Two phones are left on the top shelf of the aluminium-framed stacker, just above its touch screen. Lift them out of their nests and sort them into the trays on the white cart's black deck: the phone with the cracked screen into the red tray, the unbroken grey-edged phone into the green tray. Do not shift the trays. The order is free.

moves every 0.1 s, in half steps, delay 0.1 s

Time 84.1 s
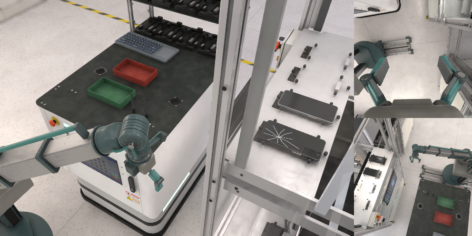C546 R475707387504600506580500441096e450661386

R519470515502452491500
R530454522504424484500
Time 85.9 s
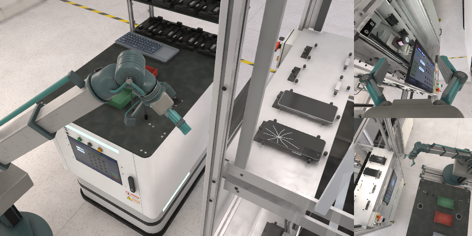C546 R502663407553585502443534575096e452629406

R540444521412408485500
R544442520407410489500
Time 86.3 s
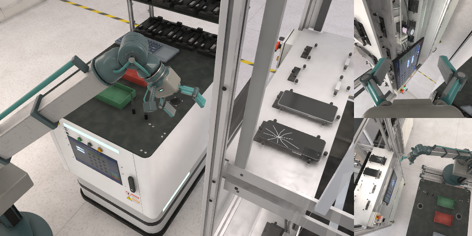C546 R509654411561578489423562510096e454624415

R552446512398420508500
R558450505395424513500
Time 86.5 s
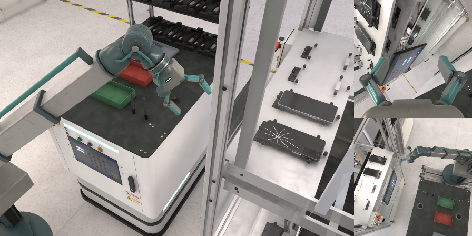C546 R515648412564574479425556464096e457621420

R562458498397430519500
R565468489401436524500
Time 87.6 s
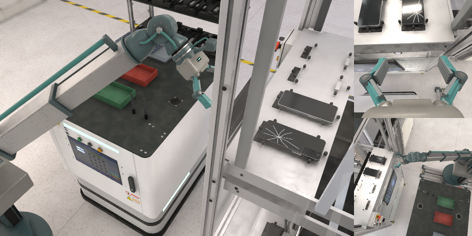C546 R528642409565564460448500414096e470619429

B517500500
B532500500
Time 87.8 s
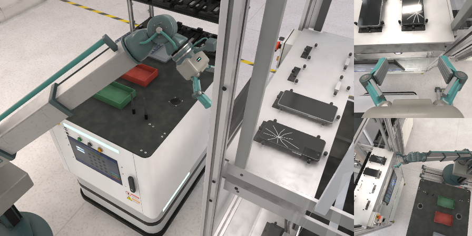C546 R529642409566564460448500414096e473619427

B545500499
B553500499
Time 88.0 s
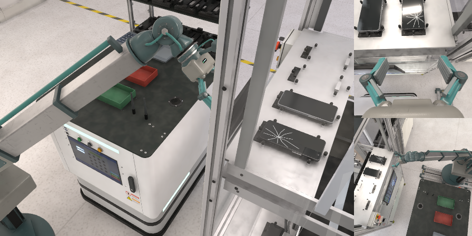C546 R536642404566564460448500415096e481619422

B555500500
B551500500
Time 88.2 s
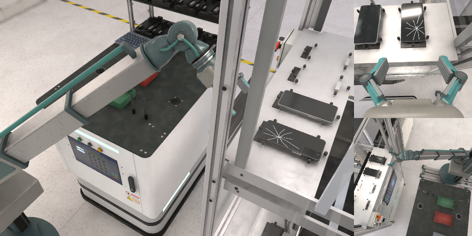C546 R546642397565564460448500415096e491619415

R498500501 B541500500
B528500500
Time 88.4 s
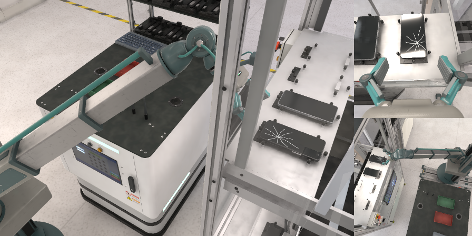C546 R556642391565564460448500415096e500619410

B512500500
hold
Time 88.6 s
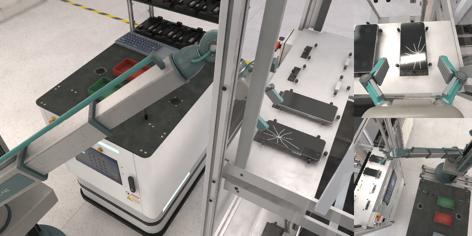C546 R561643389565565460448500415096e503619408

hold
hold
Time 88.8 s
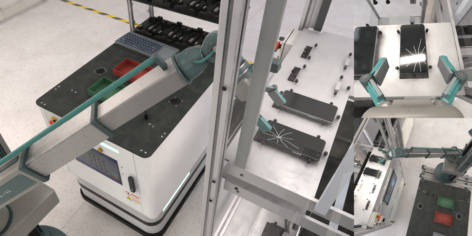C546 R560642389565564460448500415096e502619409

hold
hold
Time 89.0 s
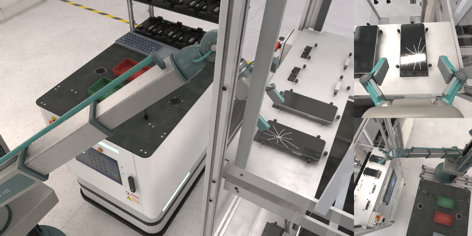C546 R560642389565564460448500415096e502620409

R507506496
R518514490
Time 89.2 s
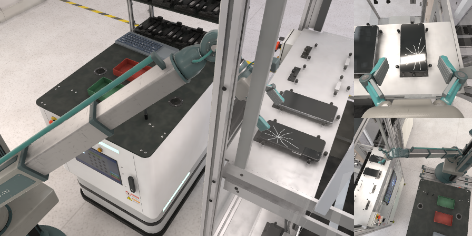C546 R560642389565564460448500415096e502620409

R530526483
R539534478
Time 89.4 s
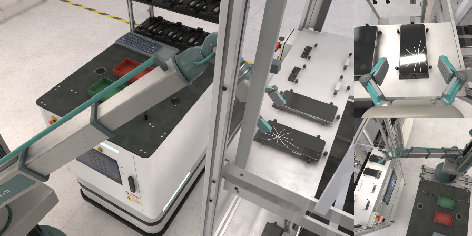C546 R562644388565564460448500415096e504621407

R537540478
R530542483
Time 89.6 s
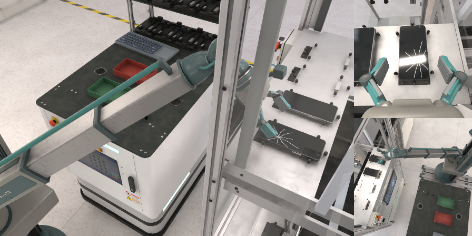C546 R566648386565564460448500415096e508624406

R519538488
R510528493
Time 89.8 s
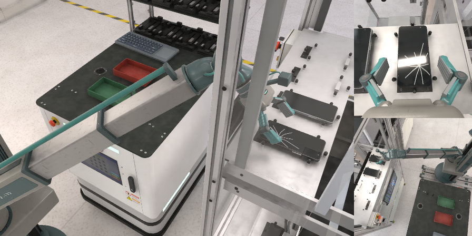C546 R568651384565564460448500415096e509627405

R505518496
hold
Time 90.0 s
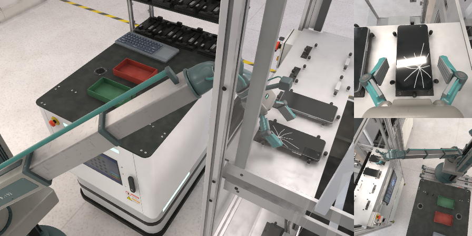C546 R568653384565564460448500415096e510629404

hold
R500500500500500500464
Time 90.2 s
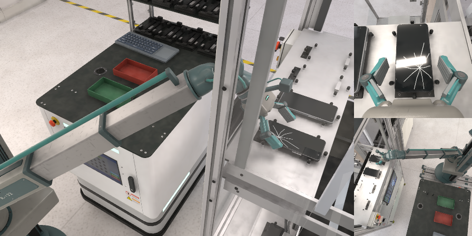C546 R568653384565564460448500415096e510629404

hold
hold
hold
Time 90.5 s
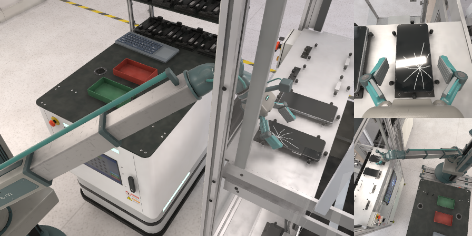C546 R568653384565564460448500415093e510629404

hold
hold
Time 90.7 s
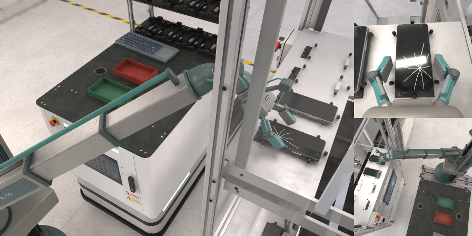C546 R568653384565564460448500415074e510629404

hold
hold
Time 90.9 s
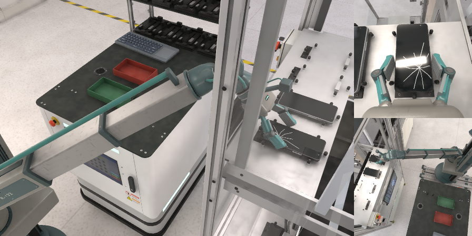C546 R568653384565564460448500415074e510629404

R500498500
R500490500
R500478500
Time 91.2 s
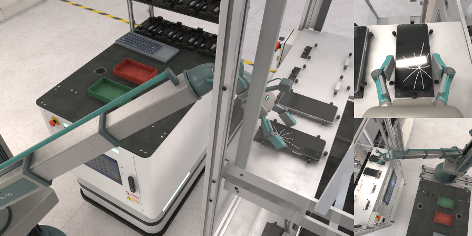C546 R568653384565564460448500415074e510629404

R500462500
R500454500
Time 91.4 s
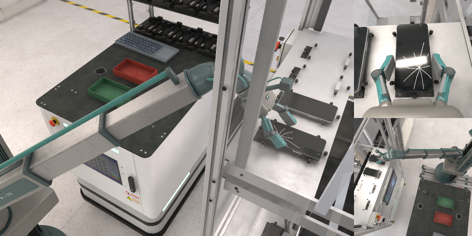C546 R568651384565565460448500415074e510627404

R500462500
hold
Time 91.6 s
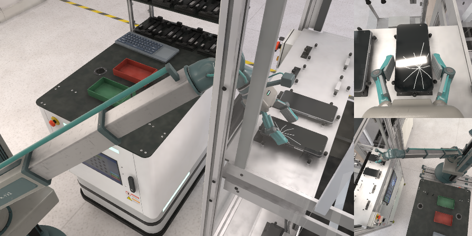C546 R569647384565565460448500415074e510623404

hold
hold
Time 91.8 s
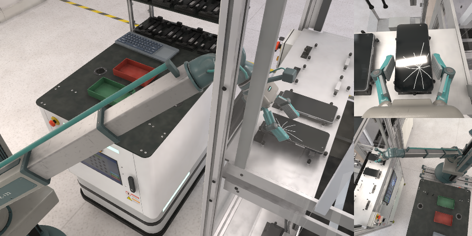C546 R569646384565565460448500415074e510622404

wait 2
R491498513
R480498529
